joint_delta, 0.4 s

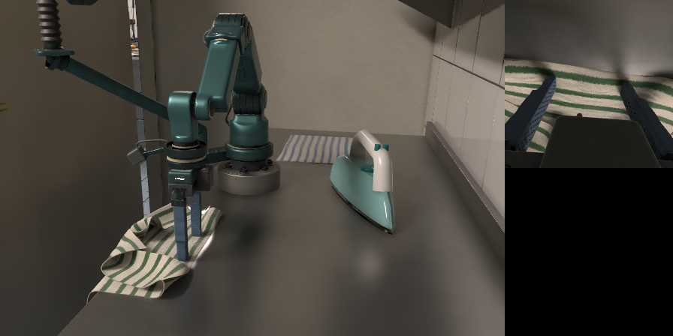R joints 43 43 88 0 49 -92, 215 -258 14, 0 0 -100, 76 -65 0, 79. Camera 867 -557 379, -80 52 -31, 55 84 0

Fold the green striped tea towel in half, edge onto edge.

R530505493500502479500
